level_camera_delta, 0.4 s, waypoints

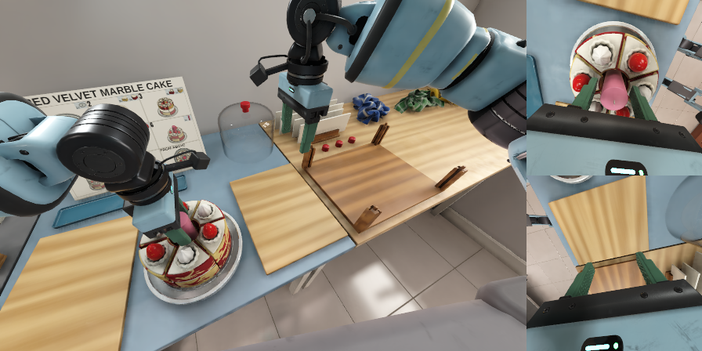R 73 230 343, -1 100 -1, -39 0 92, 75. L -166 331 176, 6 100 3, 36 0 -93, 58. Base. Camera 456, 0 72 69, 100 0 0

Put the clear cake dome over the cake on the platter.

L498478499497500506500 B500500500
